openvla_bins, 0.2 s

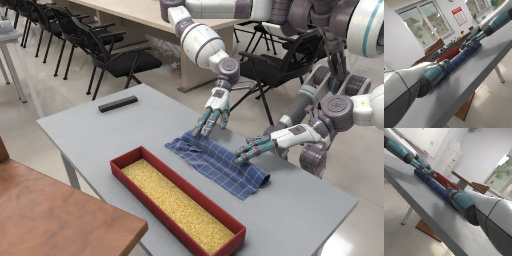R 76 25 1053, -15 96 23, -43 15 -89, 35, tips 72 128 92, 37 177 120, 6 190 126. L 233 121 900, -34 85 41, 88 14 45, 35, tips 72 -128 92, 37 -177 120, 6 -189 126. Base. Camera 1363, -2 -84 -55

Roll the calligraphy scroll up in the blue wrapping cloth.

128 130 129 128 128 128 77 128 128 128 128 128 128 128 128 128 128 130 129 128 128 128 76 128 128 128 128 128 128 128 128 128 128 128 128
